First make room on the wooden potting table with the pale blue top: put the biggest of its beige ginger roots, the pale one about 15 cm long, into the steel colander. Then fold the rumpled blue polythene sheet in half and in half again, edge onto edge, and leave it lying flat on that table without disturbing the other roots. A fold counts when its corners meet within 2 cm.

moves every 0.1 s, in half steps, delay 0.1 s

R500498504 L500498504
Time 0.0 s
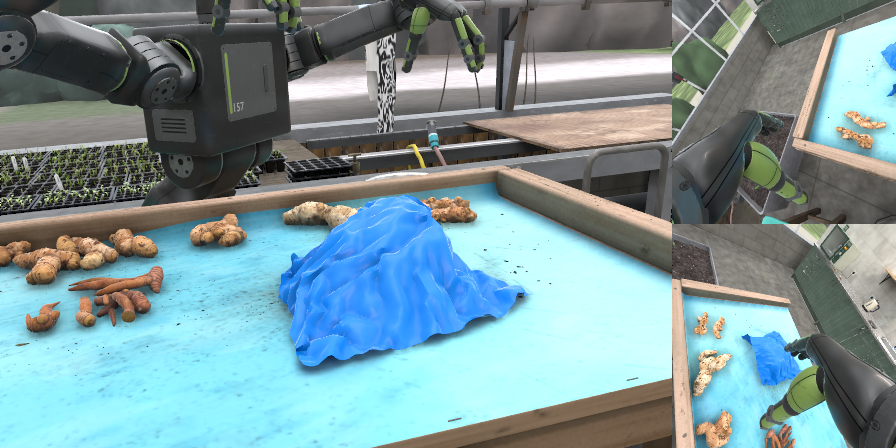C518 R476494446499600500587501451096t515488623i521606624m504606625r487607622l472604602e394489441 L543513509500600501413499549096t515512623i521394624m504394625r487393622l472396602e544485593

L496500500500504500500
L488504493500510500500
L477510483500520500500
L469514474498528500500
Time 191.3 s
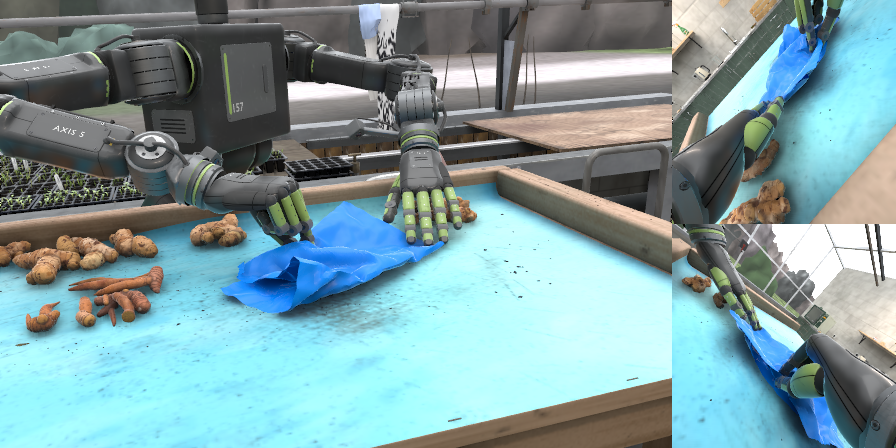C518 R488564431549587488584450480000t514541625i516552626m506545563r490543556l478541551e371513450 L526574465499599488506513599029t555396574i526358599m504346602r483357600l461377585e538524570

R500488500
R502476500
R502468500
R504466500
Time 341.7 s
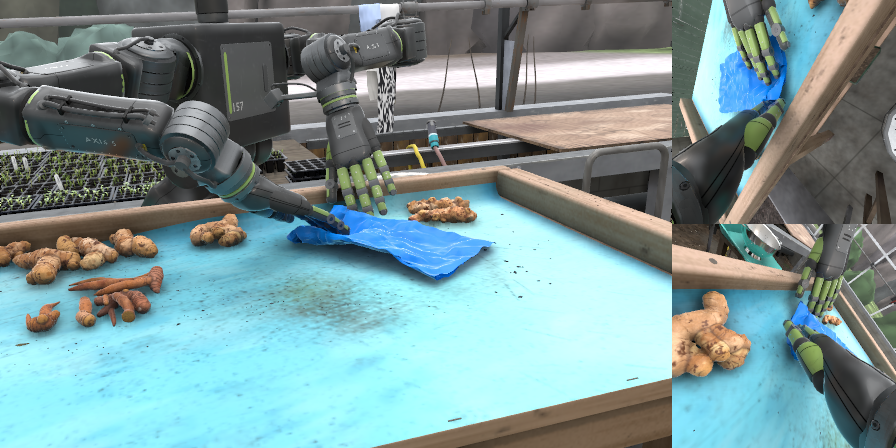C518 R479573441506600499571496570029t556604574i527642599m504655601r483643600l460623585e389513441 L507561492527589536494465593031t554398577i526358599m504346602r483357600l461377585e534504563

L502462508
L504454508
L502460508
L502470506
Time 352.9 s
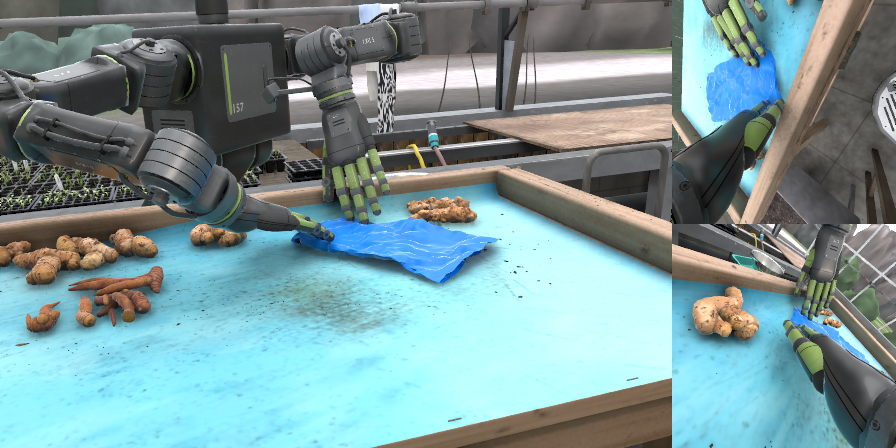C518 R474574435505598517563484576029t556604574i527642599m504654601r483644599l460623585e393517439 L507559493535583544502452588030t553397577i526358599m504346601r483357600l461377585e530501559

hold
Rr499502497
hold
hold
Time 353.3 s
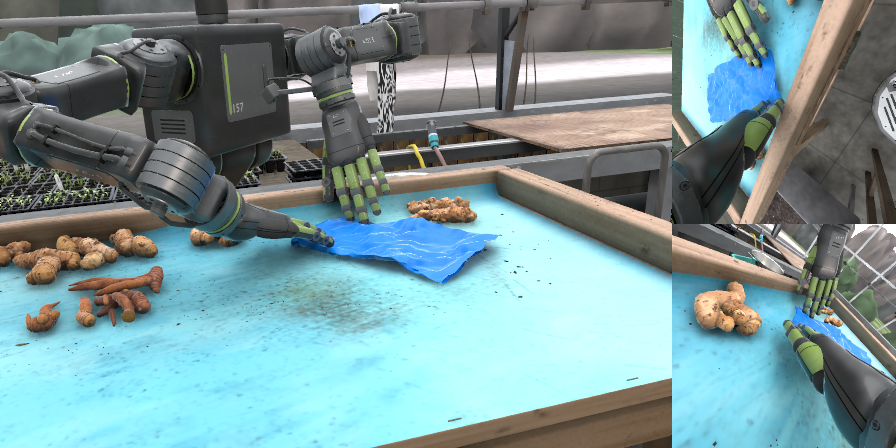C518 R474575435506598517563483576029t556604574i527642598m504655601r483645598l460623585e394517439 L507559493535583544502452588030t553397577i526358599m504346601r483357600l461377585e530501559

R498492502
R498482502
R498466500498498502500
R494456496498496502500r500502497
R483470481496492502500
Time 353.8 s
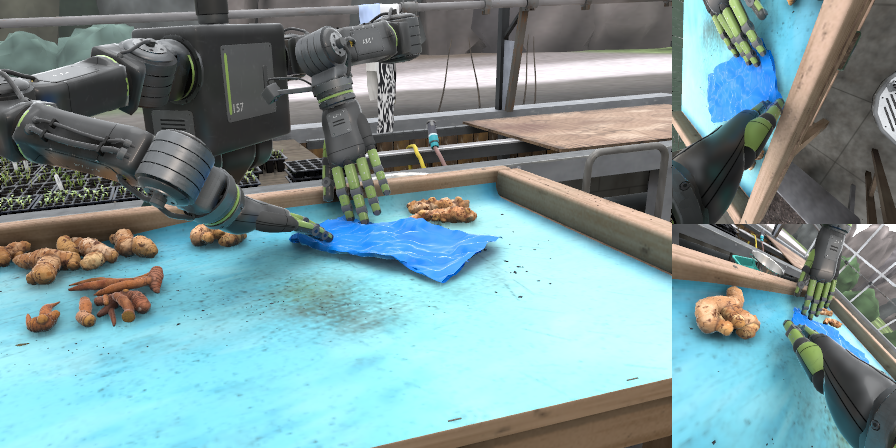C518 R473572434505598517562484577029t556604574i527642599m505654602r482644599l460623585e393516439 L507559493535583544502452588030t553397577i526358599m504346601r483357600l461377585e531501559

R474494468496490500500
R481518477498492500500r500502497
R492530494
R498530502
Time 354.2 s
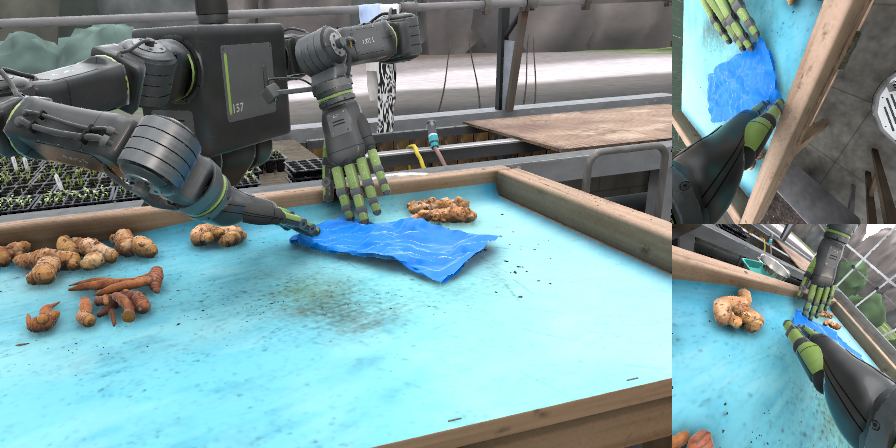C518 R470571429504599515558485580029t556604574i527641599m505654602r483643600l460623585e394516439 L507559493535583544502452588030t553397577i526358599m504346601r483357600l461377585e530501559

R498522502
hold
hold
R500494504r499502497
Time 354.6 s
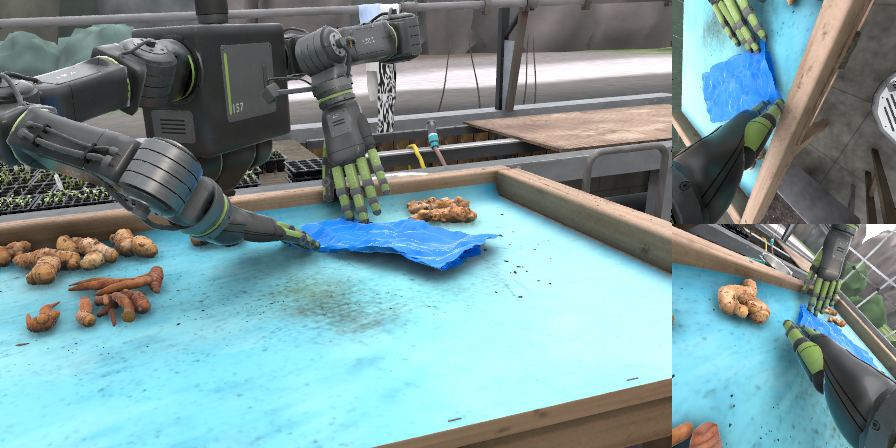C518 R470575429504599516557485580030t556604574i527642599m505656599r483644599l460623585e395518439 L507559493535583544502452588030t553397577i526358599m504346601r483357600l461377585e530501559

R500484504
R500466502498504502500
R502454500498508500500r500502497
R506464496498518500500
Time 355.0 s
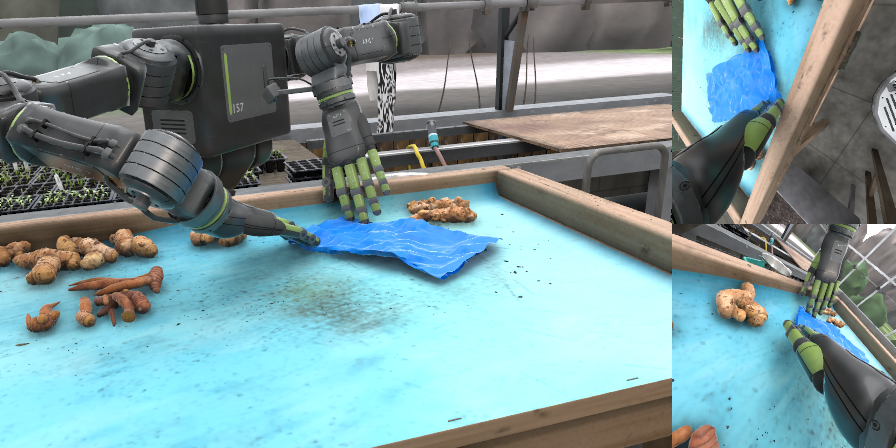C518 R470572429504599515558486580029t556604574i527641599m505654602r482643600l460623585e394517439 L507559493535583544502452588030t553397577i526358599m504346601r483357600l461377585e531501559

R510484495500528500500
R510498493500532500500r500503497
R510508493500530500500
R506522496500518500500
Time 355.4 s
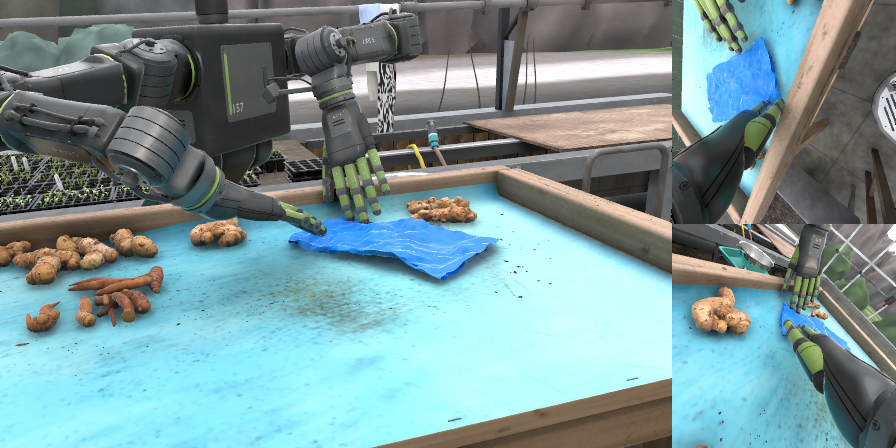C518 R472568427506599514572486568029t556604574i527641599m505654602r483643601l460623585e390515440 L507559493535583544502452588030t553397577i526358599m504346601r483357600l461377585e530501559

R502534500r500502497
R500532502498502500500r500502497
R500522502
R498510504r500502497
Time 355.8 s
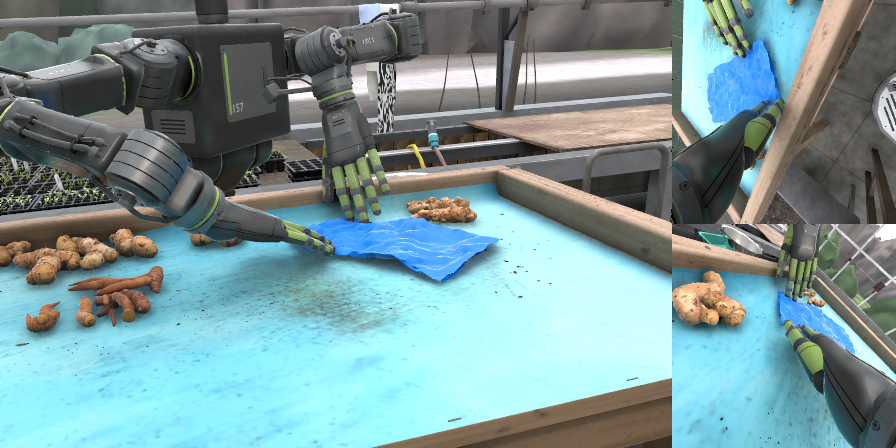C518 R473574426507599513577486562029t556604574i527641599m505654601r483644599l460623585e390515440 L507559493535583544502452588030t553397577i526358599m504346601r483357600l461377585e531501559

R498502504
R500492504
R500480502
R504464498500502500500
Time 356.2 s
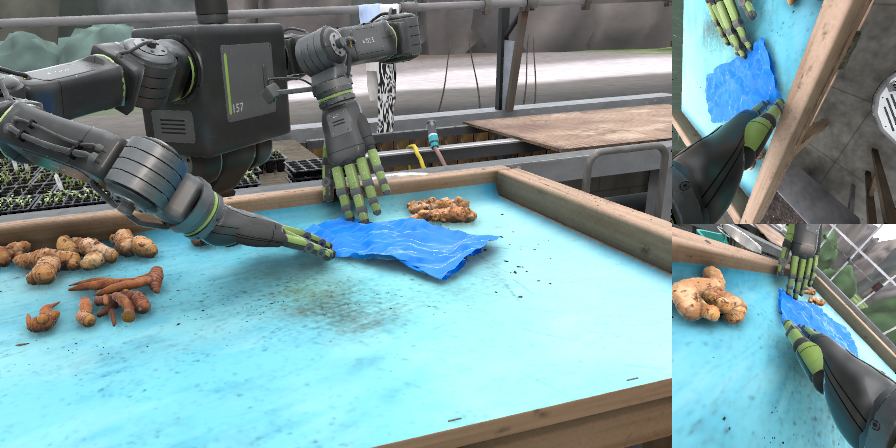C518 R473575426508599513577486562029t556604574i526642599m505655600r483644599l460623585e390515440 L507559493535583544502452588030t553397577i526358599m504346601r483357600l461377585e530501559

R512456493500504500500r499502497
R527470482500512500500
R540494472500516500500
R531518480500512500500r500502497e527508492
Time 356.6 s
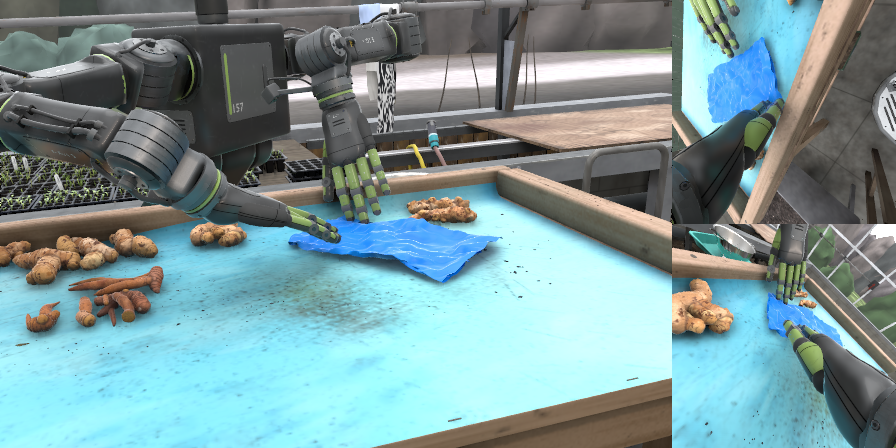C518 R476568424508599513580486558029t556604574i527641599m505654602r482643601l460623585e391515440 L507559493535583544502452588030t553397577i526358599m504346601r483357600l461377585e531501559

R514534493
R502532500498502500500
R498524504r500503497
hold
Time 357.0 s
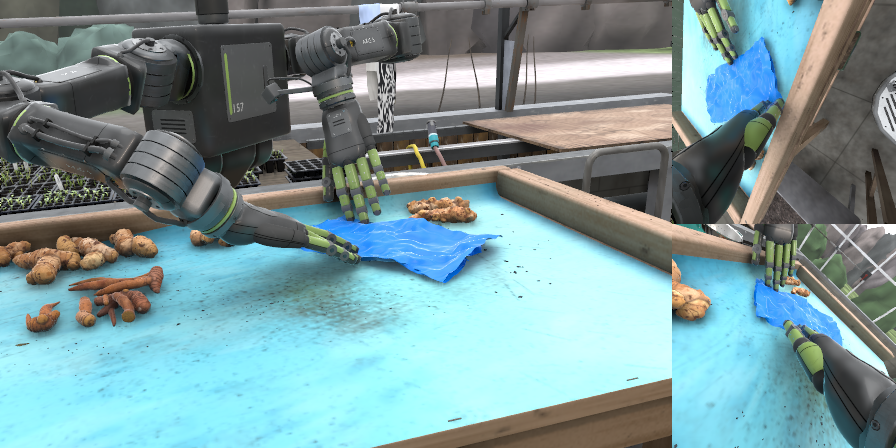C518 R480574421509599513583486554029t556604574i527642599m505654601r483642601l460623585e395517439 L507559493535583544502452588030t553397577i526358599m504346601r483357600l461377585e531501559

R498504502r500502497
Rr500502497
hold
Rr499502497
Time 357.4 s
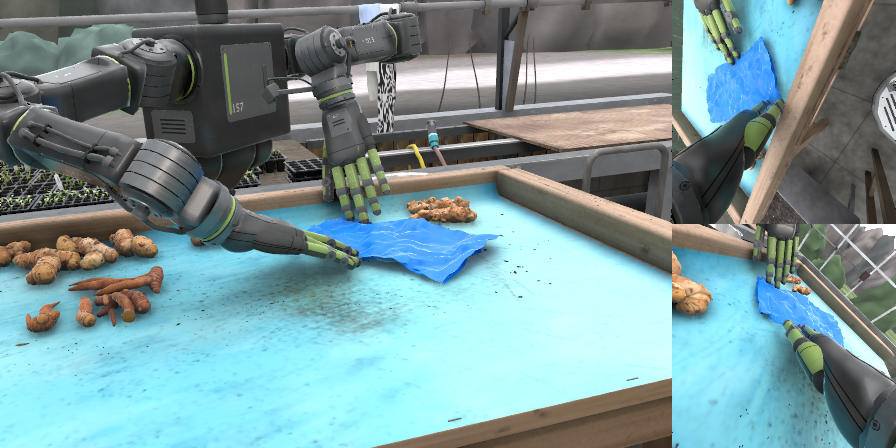C518 R480575421510599513583485554029t556604574i527642599m505655600r483644599l460623585e395517439 L507559493535583544502452588030t553397577i526358599m504346601r483357600l461377585e530501559

hold
hold
R500498504
R500490504r499502497 L500492504
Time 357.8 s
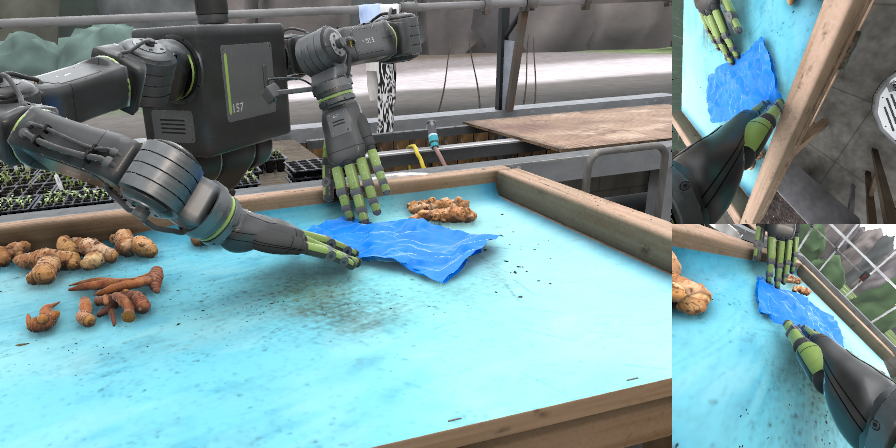C518 R480575421510599513583485554029t556604574i527642599m505655600r483644599l460623585e395517439 L507559493535583544502452588030t553397577i526358599m504346601r483357600l461377585e530501559

R500478504 L502480504
R500462504r499502497 L502466504
R502452504500496502500r500502497 L504454506
R514458505498486502500 L506446508498500502500
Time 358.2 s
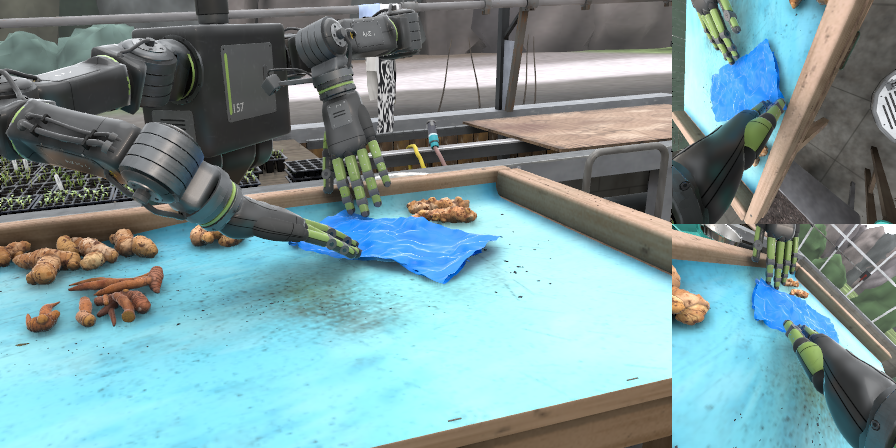C518 R480570421509599512583486554029t556604574i527641599m505654602r482643600l460623585e395517439 L507554494535582545502452587030t554398577i526358599m504346602r483357600l461377585e530500559

R528474506498474502500 L510444509496498504500
R536486508496468502500r500503497 L514454509487496511500
R536490508496466502500 L517468513479494519500e533496544
R536492508496466502500 L517478515475492521500e539508552
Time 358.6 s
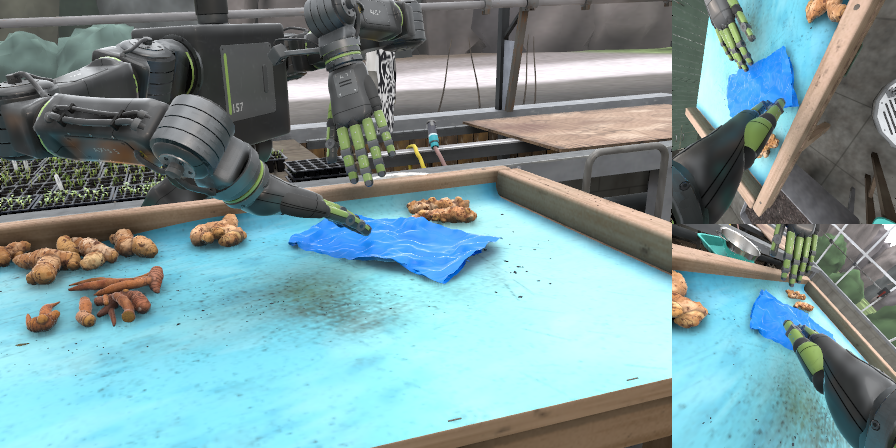C518 R486565422505599511571488569029t556604574i527641599m505654602r482644599l460623585e404518437 L509544495529587540503458591030t554398577i526358599m504346602r483357600l461377585e533496563

R536492508496466502500r500502497 L515480513475492519500
R534494508496466504500r500501499 L511486511479494515500
R532496508496468504500r500499500 L508490506487496511500
R528508508498472502500r500498502 L502494504494498506500
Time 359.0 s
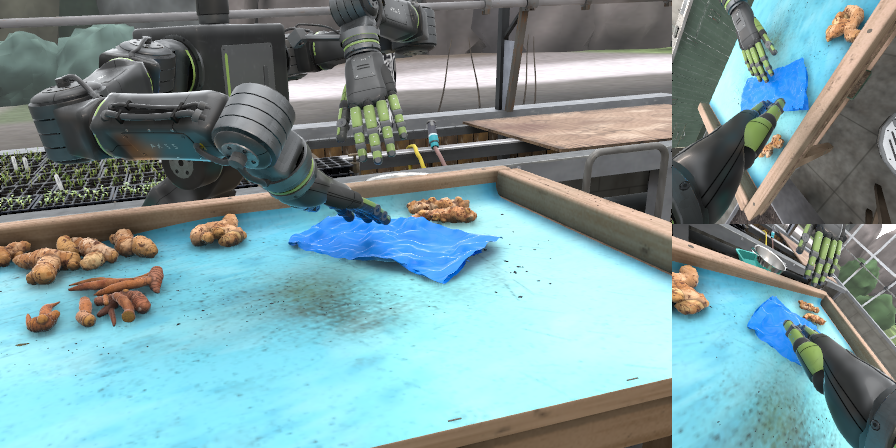C518 R494564423501600510551491585029t556604574i527641599m505654602r482646596l460623585e419520436 L512541496517595525503474597030t554398577i526358599m504346602r483357600l461377585e540498574

R522520505498478500500e554502505
R512530505498488500500r500498502e532504504
R504534504
R500530504
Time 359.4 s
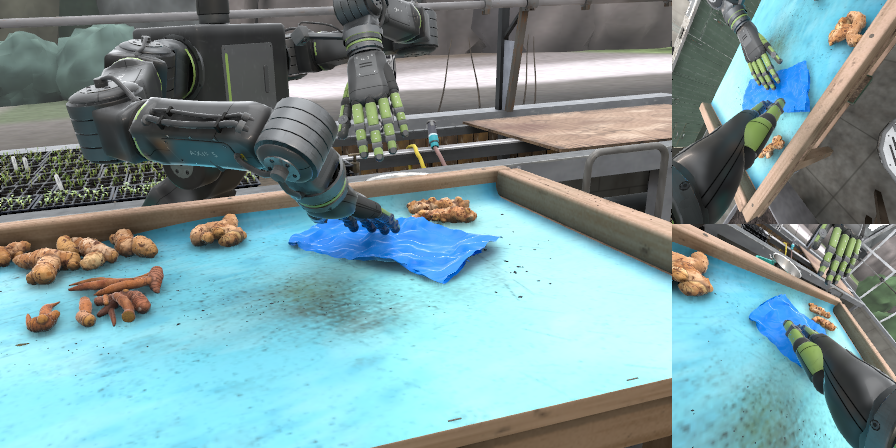C518 R497569424499600508540493592029t556604574i527641599m505654602r482643599l460623585e430520437 L512541496515596524502476597030t554398577i526358599m504346602r483357600l461377585e541499576

R500520504
R500510502
hold
hold
